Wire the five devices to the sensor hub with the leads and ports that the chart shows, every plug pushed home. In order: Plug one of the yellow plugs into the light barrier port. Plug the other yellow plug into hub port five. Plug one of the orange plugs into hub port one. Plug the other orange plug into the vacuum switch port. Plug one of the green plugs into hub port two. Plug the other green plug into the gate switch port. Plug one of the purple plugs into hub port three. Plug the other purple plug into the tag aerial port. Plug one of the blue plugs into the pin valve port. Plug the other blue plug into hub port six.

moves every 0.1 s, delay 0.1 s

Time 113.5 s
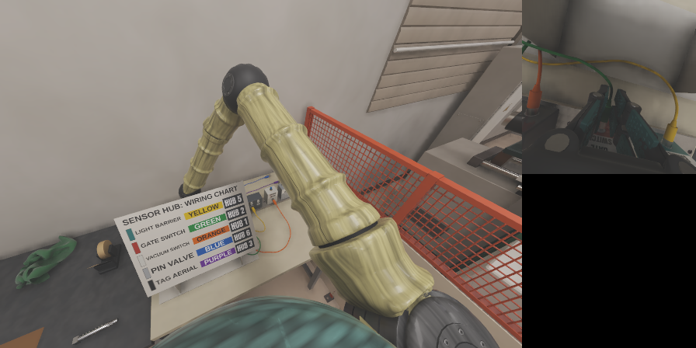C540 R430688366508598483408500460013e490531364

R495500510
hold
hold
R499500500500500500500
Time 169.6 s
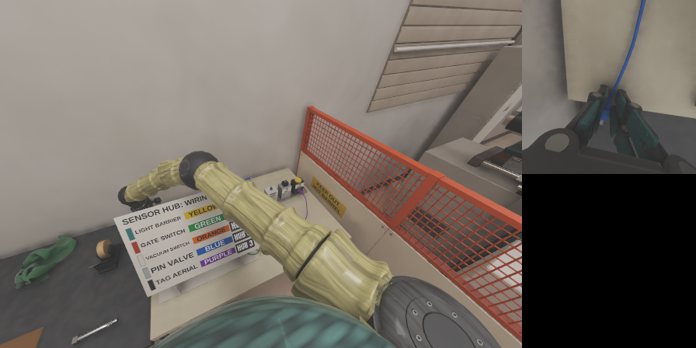C540 R353698393495597522517522404015e454581348

hold
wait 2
R503496500
R507492501499500499500
R514488503497500499500
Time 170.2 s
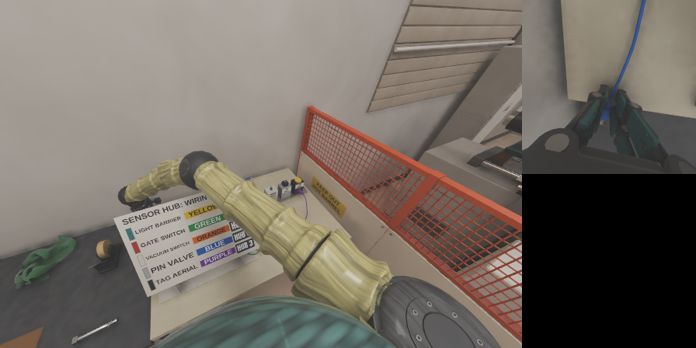C540 R354697393495597522517522404015e455578349

R520487504495500499500
R526491505493500499500
R528499504491500498500
R523505504491500498500
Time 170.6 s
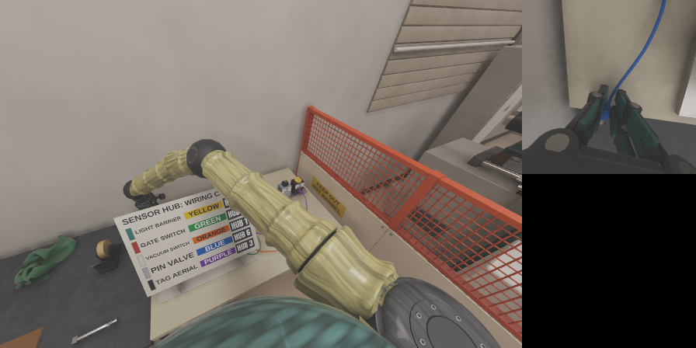C540 R363694394496599514517515403015e463573356

R516509502493500499500
R509510501496500499500
R504509500498500499500
R501508499
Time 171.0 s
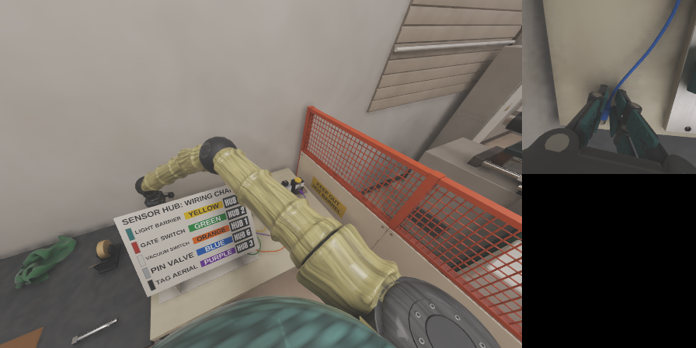C540 R369697395498600506517506402015e467576359

R500506500
R500504500
R500505501
hold
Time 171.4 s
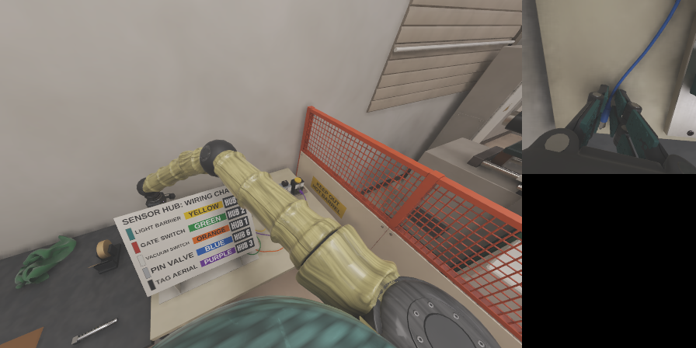C540 R369699395498600505517506402015e466578359

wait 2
R500503500
R500504500
hold
R500504500500500500493
R500504500500500500493
